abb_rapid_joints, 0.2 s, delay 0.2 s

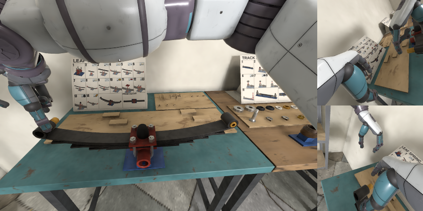R joints 151 5 -92 105 79 -68 72, 593 311 176, -1 3 -100, 82 57 1, 62, tips 22 2 153, 22 114 155, 9 54 93. L joints -23 97 74 94 128 -62 -43, 712 493 185, 17 -20 -97, -63 73 -26, 57, tips 21 -19 153, 30 -97 155, 6 -96 155. Torso joints 270. Base. Head -4 31. Camera 272 -7 392, 85 -6 -52, -7 -100 0
T_ROB_R: MoveAbsJ [151.1,5.3,-91.9,104.6,79.0,-67.9,72.1], vmax, fine, tool0;
T_ROB_R: g_MoveTo 62.2;
T_ROB_R: Set_thumb [21.5,1.5,153.0];
T_ROB_R: Set_index [21.6,114.2,154.5];
T_ROB_R: Set_middle [8.6,54.0,93.1];
T_ROB_L: MoveAbsJ [-23.2,97.4,73.5,93.6,128.2,-62.4,-43.0], vmax, fine, tool0;
T_ROB_L: g_MoveTo 57.0;
T_ROB_L: Set_thumb [21.3,-19.0,152.9];
T_ROB_L: Set_index [29.9,-96.7,154.8];
T_ROB_L: Set_middle [5.8,-96.1,154.7];
Set_torso [270.1];
Set_base [0.0,0.0,0.0];
Set_head [-4.0,31.0];

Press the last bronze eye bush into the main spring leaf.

T_ROB_R: MoveAbsJ [151.3,2.7,-91.2,104.1,77.1,-75.9,83.0], vmax, fine, tool0;
T_ROB_R: g_MoveTo 62.0;
T_ROB_R: Set_thumb [21.6,1.4,153.0];
T_ROB_R: Set_index [21.6,114.5,154.5];
T_ROB_R: Set_middle [8.6,54.0,93.2];
T_ROB_L: MoveAbsJ [-23.3,97.4,73.5,93.5,128.3,-62.4,-43.1], vmax, fine, tool0;
T_ROB_L: g_MoveTo 56.7;
T_ROB_L: Set_thumb [21.3,-19.3,152.8];
T_ROB_L: Set_index [29.8,-96.6,154.8];
T_ROB_L: Set_middle [5.8,-96.0,154.7];
Set_base [-0.1,0.1,0.0];
